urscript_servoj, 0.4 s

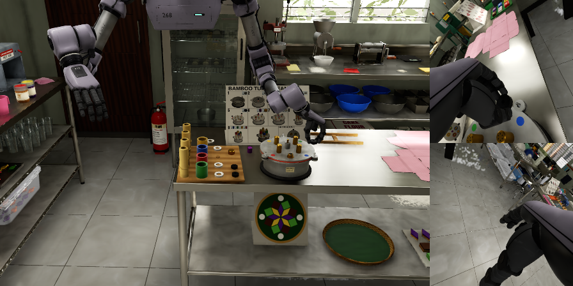R joints 11 30 122 48 -92 -12, 481 -310 413, 0 0 -100, 82 57 0, 96, tips 15 -12 123, 26 105 124, 5 106 125, -16 106 122, -40 102 103. L joints -18 20 98 -16 -89 106, 276 494 172, 0 0 -100, 16 -99 0, 23, tips 15 -28 124, 22 -67 125, 5 -66 125, -12 -43 56, -28 -40 51. Torso joints 706. Base. Camera 1582 -103 806, -90 13 -43, 14 99 0
servoj([0.1998, 0.5281, 2.1325, 0.8357, -1.6079, -0.2020]) # right
rq_move(0) # right
set_thumb([0.015, -0.012, 0.123]) # right
set_index([0.026, 0.105, 0.124]) # right
set_middle([0.005, 0.106, 0.125]) # right
set_ring([-0.016, 0.106, 0.122]) # right
set_little([-0.040, 0.102, 0.103]) # right
servoj([-0.3112, 0.3567, 1.7169, -0.2826, -1.5598, 1.8473]) # left
rq_move(194) # left
set_thumb([0.015, -0.028, 0.124]) # left
set_index([0.022, -0.067, 0.125]) # left
set_middle([0.005, -0.066, 0.125]) # left
set_ring([-0.012, -0.043, 0.056]) # left
set_little([-0.028, -0.040, 0.051]) # left
set_torso([0.706])
set_base([0.000, 0.000, 0.0000])

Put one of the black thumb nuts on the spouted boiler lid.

servoj([-0.2153, 0.3321, 1.5312, -0.2662, -1.5585, 1.9856]) # left
rq_move(235) # left
set_thumb([0.016, -0.038, 0.121]) # left
set_index([0.022, -0.062, 0.124]) # left
set_middle([0.005, -0.062, 0.124]) # left
set_base([0.000, 0.000, 0.0001])
